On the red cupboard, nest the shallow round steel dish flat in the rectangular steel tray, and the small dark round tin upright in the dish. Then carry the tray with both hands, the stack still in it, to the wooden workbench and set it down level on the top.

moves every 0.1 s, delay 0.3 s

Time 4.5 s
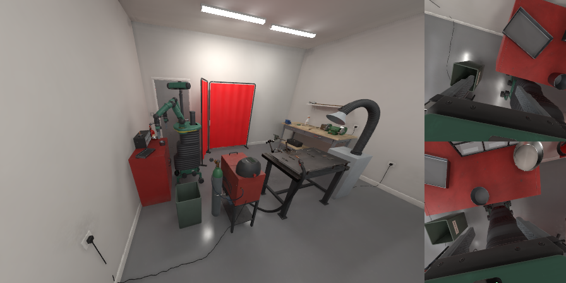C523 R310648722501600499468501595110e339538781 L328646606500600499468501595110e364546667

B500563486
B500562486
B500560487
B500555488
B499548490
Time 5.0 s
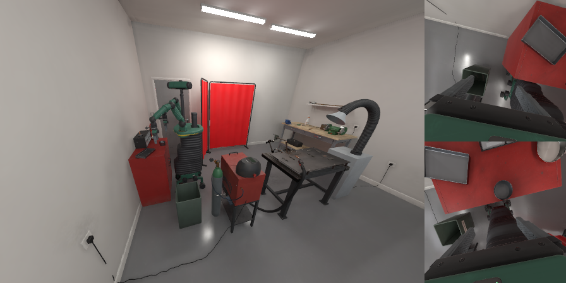C523 R321648690500600500473500596110e351537751 L333648573500600500473500596110e371546636

B499540492
B500530494
B500518496
B500507498
hold
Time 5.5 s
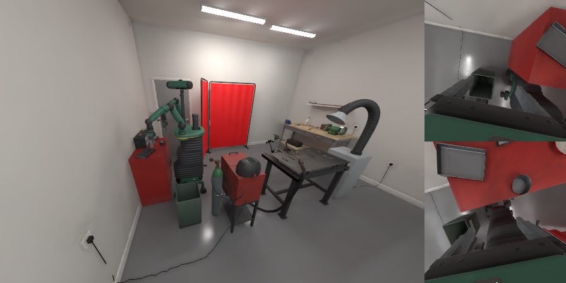C523 R327648666500600501477499597110e361537726 L334648549500600501477499597110e375546610

hold
hold
hold
hold
hold
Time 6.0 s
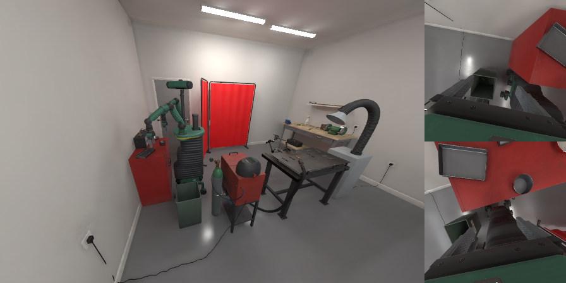C523 R327648666500600500478500597110e362537722 L333647549500600500477500597110e375546607

hold
hold
hold
R498499507499501500500
R495500511499502500496 L501498502
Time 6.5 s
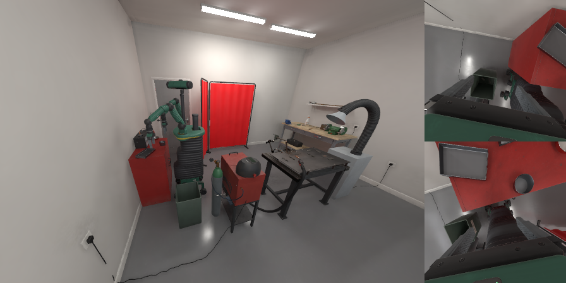C523 R327648664500600500477500597110e362537721 L334648547500600500477500597110e375546605

R492501515499503500500
R490502519499504501496
R487503524499506501500
R484504529498507501494
R480505535498508501500
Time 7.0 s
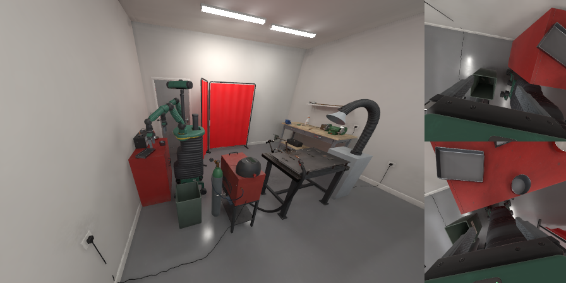C523 R325649669500600499481501598102e363537723 L334648548500600500477500597110e375546606

R477506539498509501494
R475507540497510501500
R474507541497510501493
R474507541498510501500
R475508541498510501494
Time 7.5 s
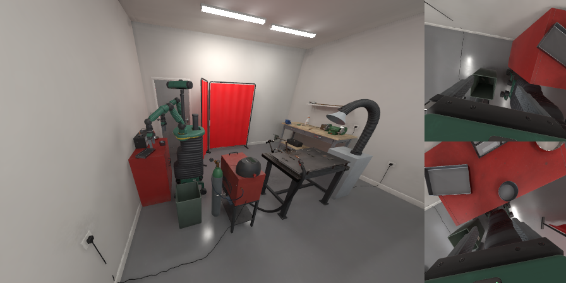C523 R314652686499600495495505600090e364536727 L334648548500600500477500597110e375546606

R474508542498510501500
R472507543498510502494
R471508544498511502500
R472509543498511501494
R473510541497510501500
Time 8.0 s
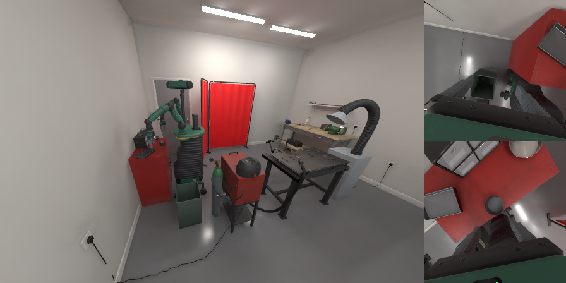C523 R298657709496599490515511598071e358537731 L334648548500600500477500597110e375546605

R473511540497510502493
R474511541498511502500
R474512541498511502494
R475514541498510501500
R475516542497510501494
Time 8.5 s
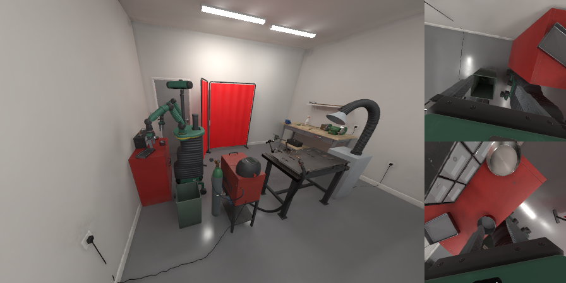C523 R284663731492599486534516593058e345541736 L334648548500600500477500597110e375546605

R474518541497510502500
R473519539498511502500
R472521537498511502500
R472522536497510502500
R473524534497510502500
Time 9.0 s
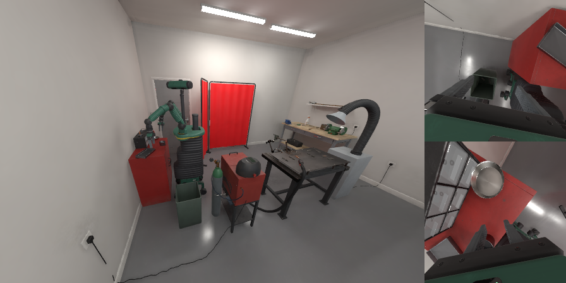C523 R269673752488598483550521584046e330550746 L334648548500600500477500597110e375546605

R475525530498510502500
R479525524498509501500
R483523519498507501500
R487520513499506502500
R490518508499505502500
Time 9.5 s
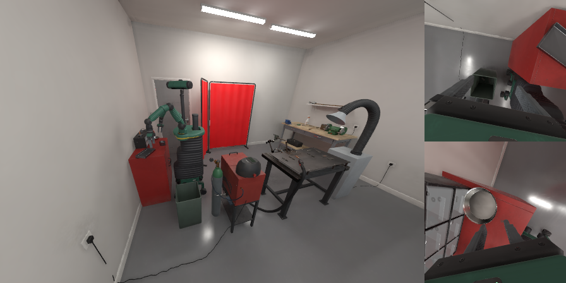C523 R257685768484597481563525574046e320562755 L334648548500600500477500597110e375546605

R494514504499504501500
R496509503500503501500
R498504501
hold
hold
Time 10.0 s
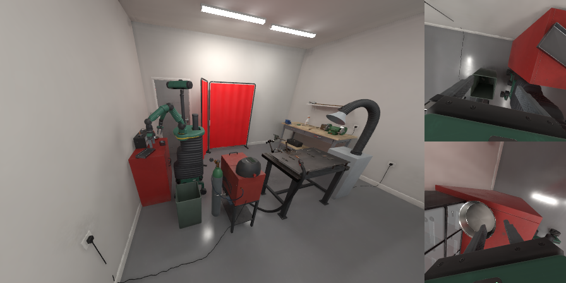C523 R251695773481596480569528567046e313573761 L334648548500600500477500597110e375546605

hold
R501498500
hold
R501498500
R502497500
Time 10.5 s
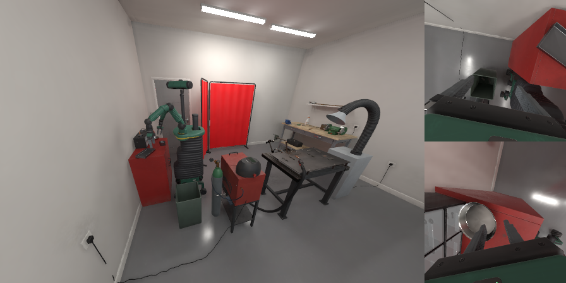C523 R250696773480596481569528566046e313574761 L334648548500600500477500597110e375546605

hold
hold
hold
R500502499499500500497
R499505498
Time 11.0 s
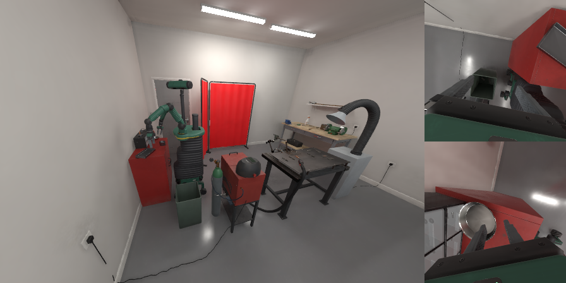C523 R251696773480596481569528566046e313574761 L334648548500600500477500597110e375546605

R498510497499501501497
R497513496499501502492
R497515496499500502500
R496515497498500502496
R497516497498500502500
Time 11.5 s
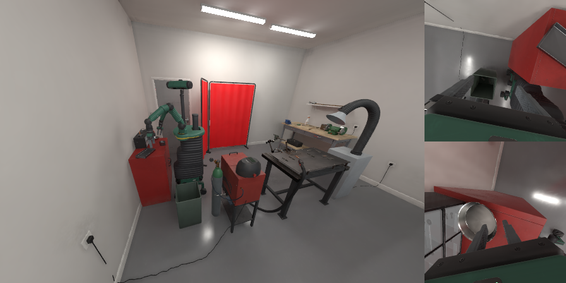C523 R250700772479596479570529565035e312577763 L334648548500600500477500597110e375546605

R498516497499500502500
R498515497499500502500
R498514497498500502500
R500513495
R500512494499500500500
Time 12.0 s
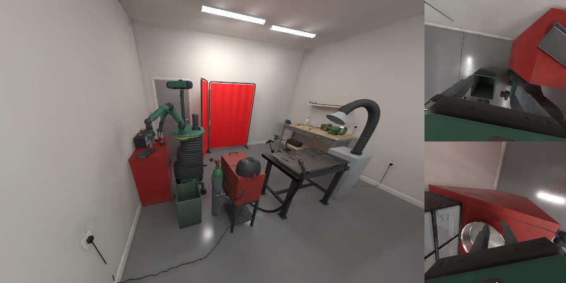C523 R247708771477594477569533565031e310583765 L334648548500600500477500597110e375546605

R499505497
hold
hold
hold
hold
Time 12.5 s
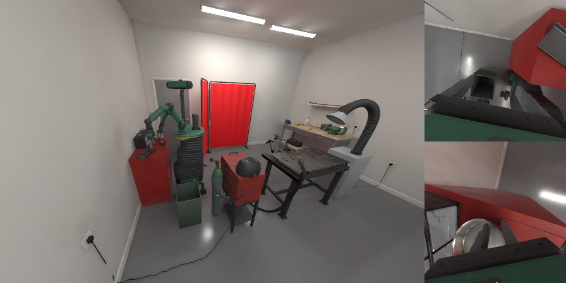C523 R247713769475594475568535564031e309587768 L334648548500600500477500597110e375546605

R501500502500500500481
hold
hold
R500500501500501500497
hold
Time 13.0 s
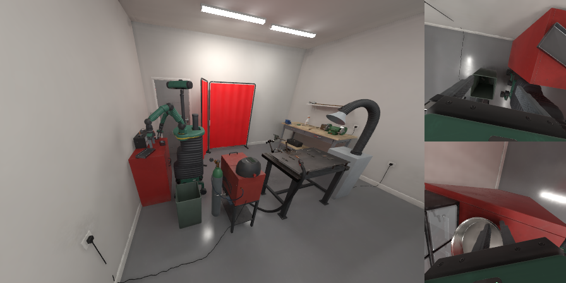C523 R247713769475594475568535564013e309587768 L334648548500600500477500597110e375546605

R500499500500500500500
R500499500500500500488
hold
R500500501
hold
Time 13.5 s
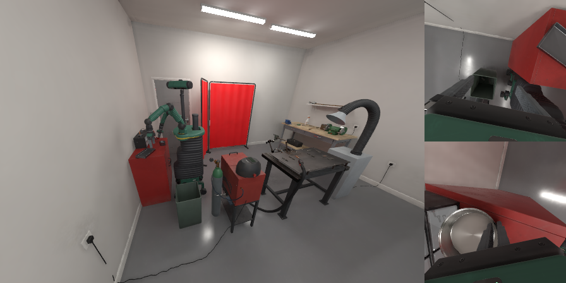C523 R247713769475593475568535564011e310587768 L334648548500600500477500597110e375546605

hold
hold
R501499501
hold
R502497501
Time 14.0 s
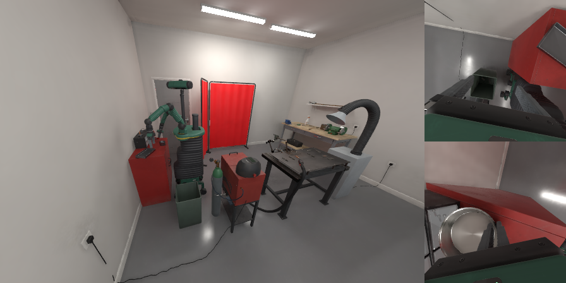C523 R247713769474593475567536564010e310587769 L334648548500600500477500597110e375546605

R503496501
R504495501
R504495501
R503494501
R503494500
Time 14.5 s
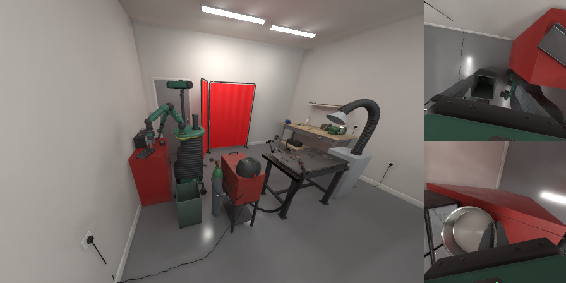C523 R248712769474593475568536564009e310586769 L334648548500600500477500597110e375546605

R503495500
R501496500
R500497500
hold
hold
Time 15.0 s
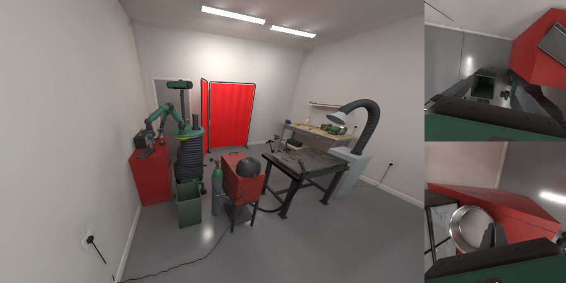C523 R250709770474593475568536564006e312583769 L334648548500600500477500597110e375546605

hold
hold
hold
R500499501500500500500
hold
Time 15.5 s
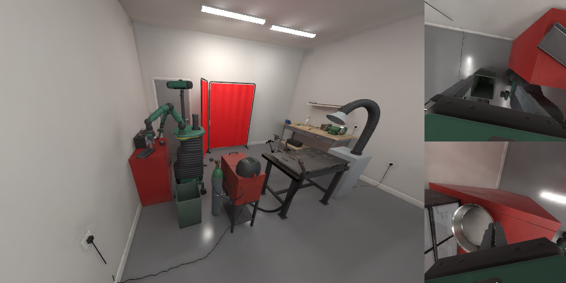C523 R250709770474593475568536564005e312583769 L334648548500600500477500597110e375546605

hold
hold
R501499501500500500500
hold
hold
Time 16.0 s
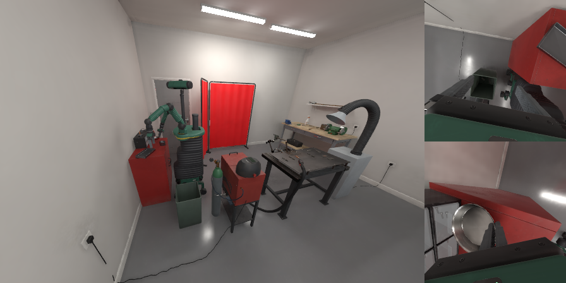C523 R250709770474593475567536565005e312583769 L334648548500600500477500597110e375546605

hold
R501499501500500500500
hold
hold
hold
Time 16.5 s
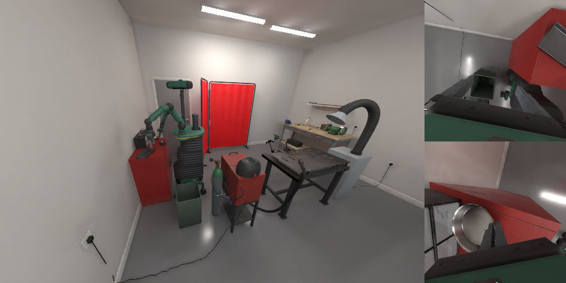C523 R250709770474593475567536565005e312583769 L334648548500600500477500597110e375546605

R501499500500500500514
R501499500500500500505
hold
hold
R501498500500501500508
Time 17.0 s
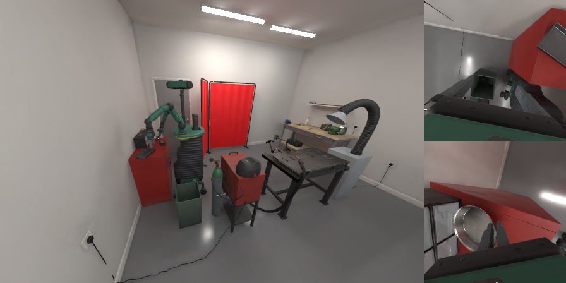C523 R250709770474593475567536565017e312583769 L334648548500600500477500597110e375546605

hold
R501498500500500500500
hold
R501499500500500500508
hold
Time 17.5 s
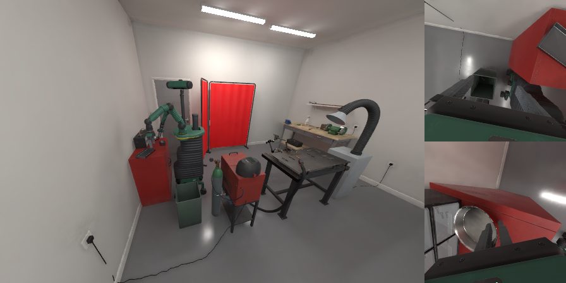C523 R250708770474593475567536565018e312583769 L334648548500600500477500597110e375546605

R501499500500500500506
hold
hold
hold
R501500500
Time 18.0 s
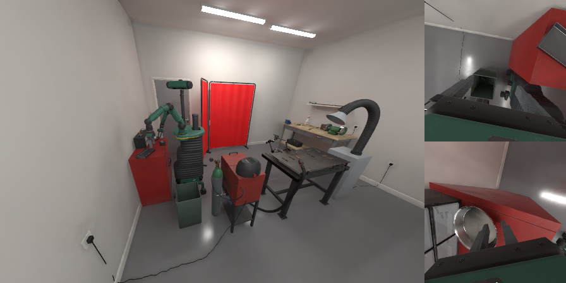C523 R250709770474593475567536565032e312583769 L334648548500600500477500597110e375546605

R501502500499501500500
R501503499498500501500
R500502498497499503500
R500501499497499503500
R501501498497499503500
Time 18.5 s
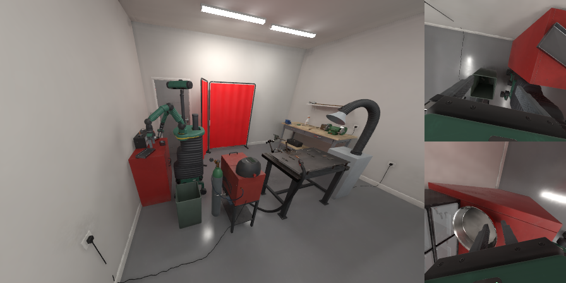C523 R250710770474593474568536564032e312583769 L334648548500600500477500597110e375546605

R501502498497498503500
R501502499497498503500
R501500499497499503500
R501500499
R501499499499500501500
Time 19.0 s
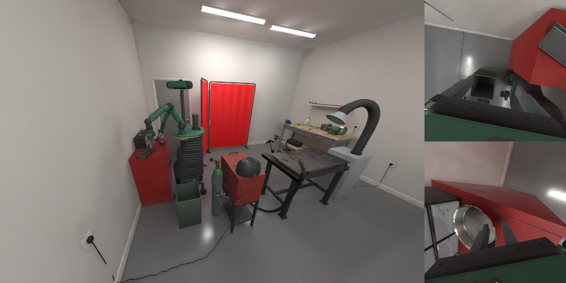C523 R250711769470590469564543564032e314586775 L334648548500600500477500597110e375546605

hold
hold
hold
R500498499500500501496
R500498499500500501492
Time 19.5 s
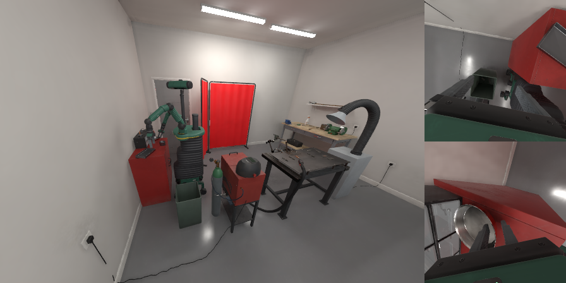C523 R249712768468589466562546563032e315588778 L334648548500600500477500597110e375546605

R500497499
R500497498500500500496
hold
R500498499
R500498500500500500496
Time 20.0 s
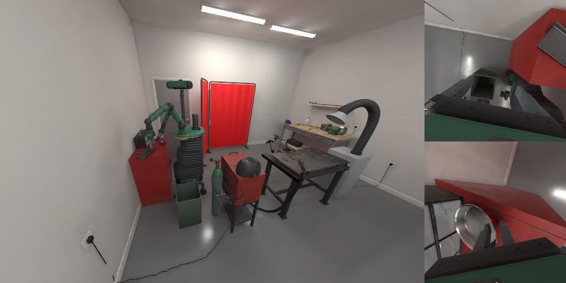C523 R249712768468588466562547563020e316588778 L334648548500600500477500597110e375546605

hold
hold
R501499500500500500496
hold
hold
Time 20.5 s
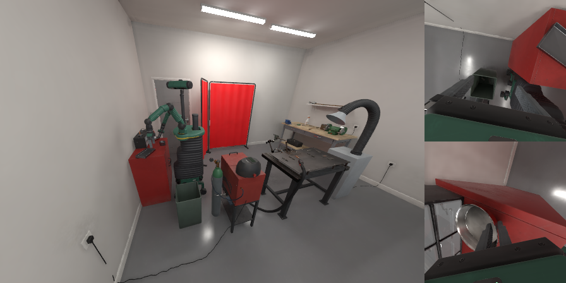C523 R249711768468589466562546563016e315587778 L334648548500600500477500597110e375546605

hold
R501498500500500500497
hold
R500498499500500500497
hold
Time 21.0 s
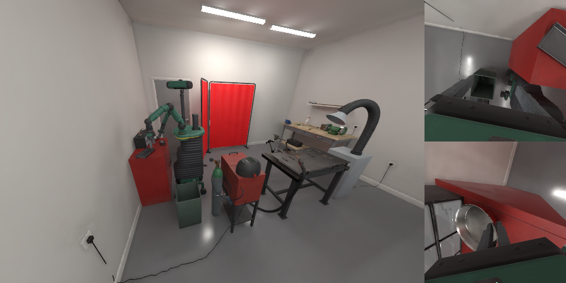C523 R249712768468589466562546563009e315588778 L334648548500600500477500597110e375546605

R501497499
hold
hold
R501497500499500501500
hold
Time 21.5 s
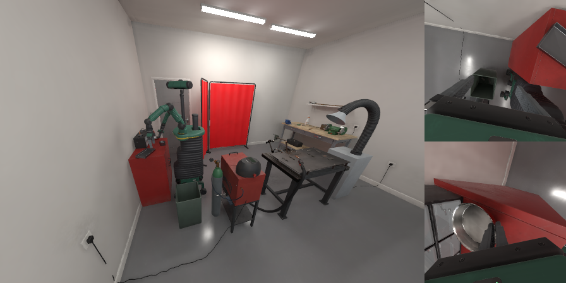C523 R249712768469589467562545563007e315588777 L334648548500600500477500597110e375546605

hold
hold
hold
hold
hold
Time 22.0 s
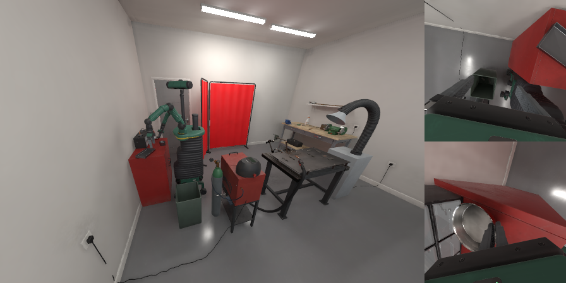C523 R248712768469589467562546563007e315588777 L334648548500600500477500597110e375546605

hold
hold
hold
hold
hold
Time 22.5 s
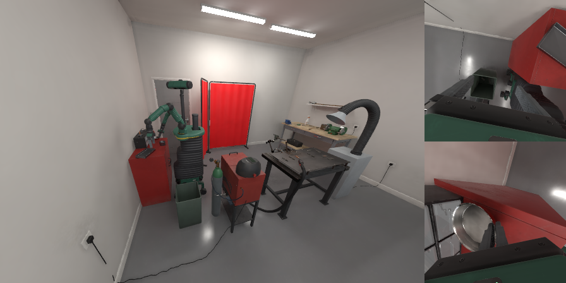C523 R248712768469589467562546563007e315588777 L334648548500600500477500597110e375546605

hold
hold
hold
hold
hold
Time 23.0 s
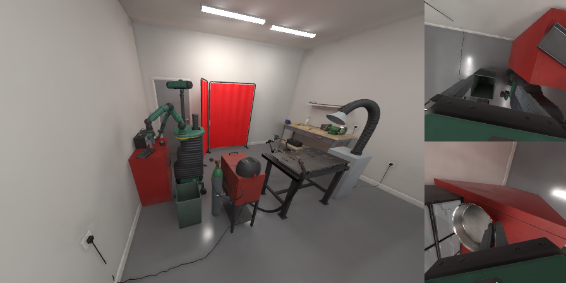C523 R248712768469589467562546563007e315588777 L334648548500600500477500597110e375546605

hold
hold
hold
hold
hold
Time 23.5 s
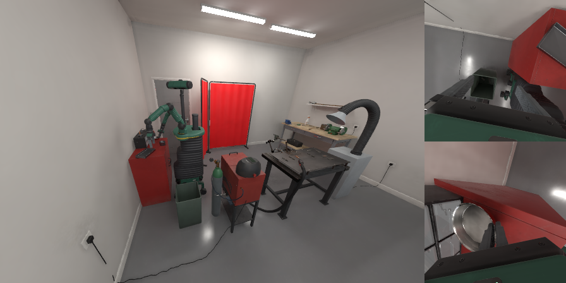C523 R248712768469589467562546563007e315588777 L334648548500600500477500597110e375546605

hold
hold
hold
hold
hold
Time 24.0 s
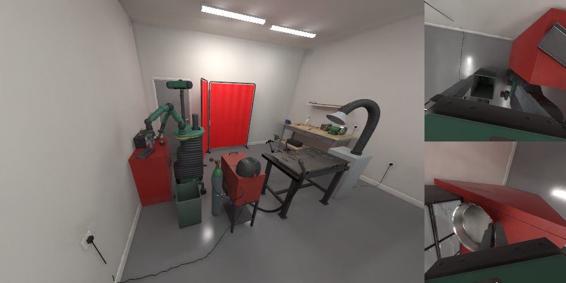C523 R248712768469589467562546563007e315588777 L334648548500600500477500597110e375546605

hold
hold
hold
hold
hold
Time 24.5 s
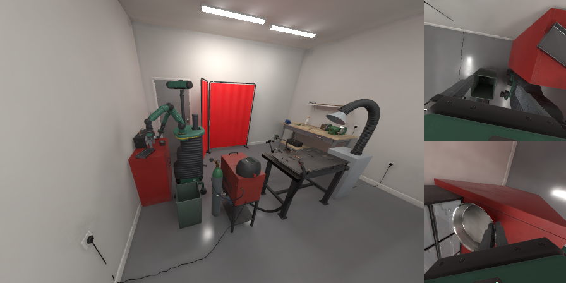C523 R248712768469589467562546563007e315588777 L334648548500600500477500597110e375546605

hold
hold
hold
hold
hold
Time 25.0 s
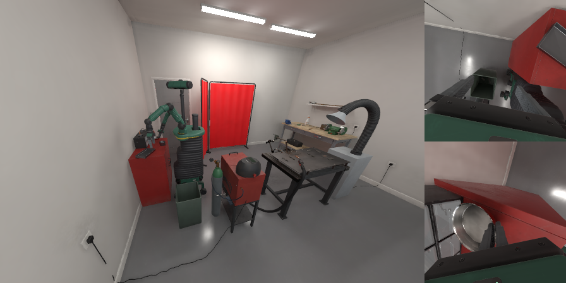C523 R248712768469589467562546563007e315588777 L334648548500600500477500597110e375546605

hold
hold
hold
hold
hold
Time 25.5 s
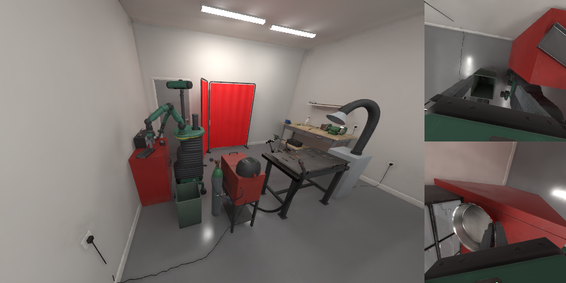C523 R248712768469589467562546563007e315588777 L334648548500600500477500597110e375546605

hold
hold
hold
hold
hold
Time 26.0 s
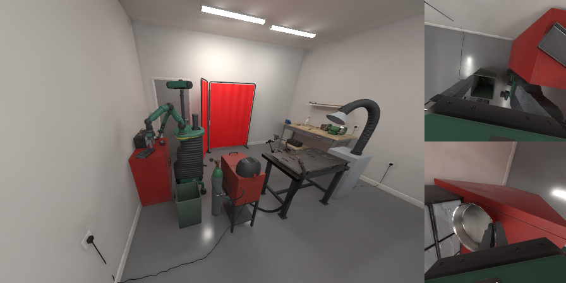C523 R248712768469589467562546563007e315588777 L334648548500600500477500597110e375546605

hold
hold
hold
hold
hold
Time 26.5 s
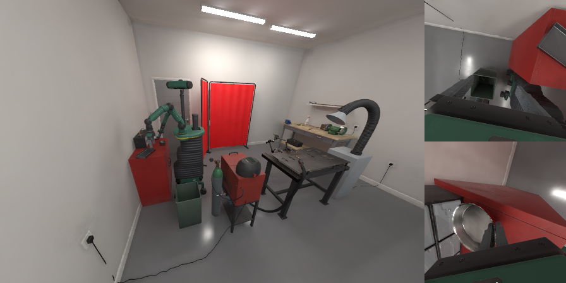C523 R248712768469589467562546563007e315588777 L334648548500600500477500597110e375546605

hold
hold
R502496500
hold
hold
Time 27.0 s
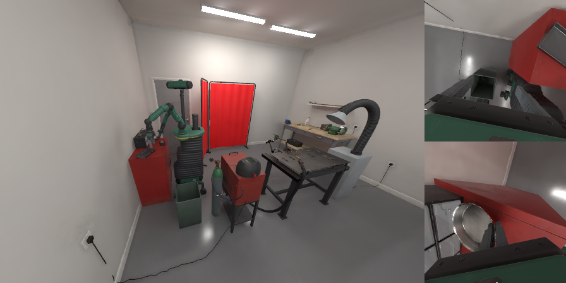C523 R248712768469589467562546563007e315588777 L334648548500600500477500597110e375546605

hold
hold
hold
hold
hold
